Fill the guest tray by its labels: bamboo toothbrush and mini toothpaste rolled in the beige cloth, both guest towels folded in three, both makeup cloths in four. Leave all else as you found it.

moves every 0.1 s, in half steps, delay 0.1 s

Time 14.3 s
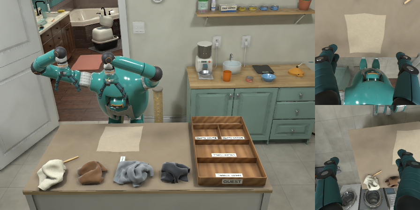C529 R348695656500600500600500492126t500426646i512573647m488573647e294672693 L425693620500600500400500508126t500574646i512427647m488427647e487669644

R505518463500510500500t500503501i500498501m500498501 L512522475t500497501i500503501m500503501e517488511
R507522455500512500500t500510503i500493502m500493502 L514524471496498500500t500490503i500508502m500508502e517492509
R510526449500516500500t500504499i500496499m500496499 L517528465496498500500t500496500i500504500m500504500e516502503
R510528445500518500500i500495499m500495499 L519530460496498500500t500498499
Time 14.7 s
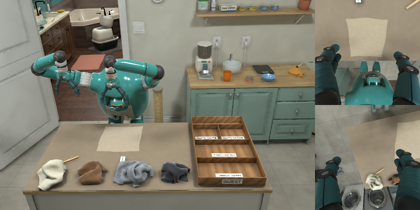C529 R350700646500600500598500482117t500434648i512567648m488567648e296673687 L428698613500600498400500507115t500566648i512434648m488434648e491668645

R511528439498518500500t500499498i500499498m500499498 L521532460496498500500i500501498m500501498
R511530435498518500500t500504499i500497499m500497499 L523534458494498500500t500497499i500504499m500504499
R511534433500520500500t500503500i500496500m500496500 L523536454494498500500t500495500i500501500m500501500
R511536431500520500500t500506500i500493500m500493500 L521538454494498500500t500490502i500506502m500506502
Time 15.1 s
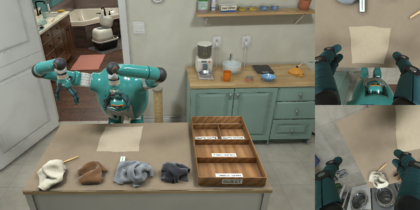C529 R353707632500600501595500467111t500435646i512564647m488564647e301674679 L433706604500600494400500505111t500564646i512436647m488436647e494672643

R509536431498520500500t500508500i500495500m500495500e525502466 L519538454494498500500t500497500i500505500m500504500
R511536433498522500500t500510500i500493500m500493500 L519538454496498500500t500492499i500510499m500510499
R511534435498522500500t500508500 L515540455496498500500i500508499m500508499
R511536435498520500500t500506500i500493500m500493500 L513542455494498500500t500493499i500510499m500510499
